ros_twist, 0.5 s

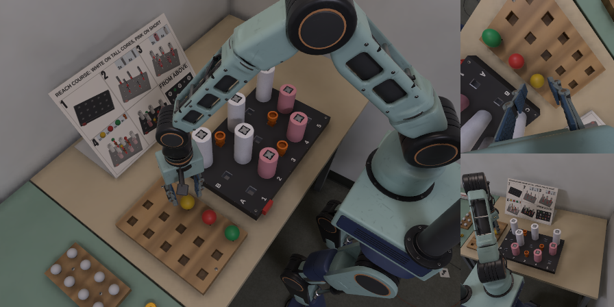R 444 277 84, 1 1 -100, 49 87 1, 54. Camera 84 574 929, 33 -46 -82, -80 -59 0

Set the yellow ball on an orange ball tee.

twist: {linear: {x: 0.001, y: 0.001, z: -0.065}, angular: {x: 0.00, y: 0.00, z: 0.00}}
gripper: {position: 0.054}
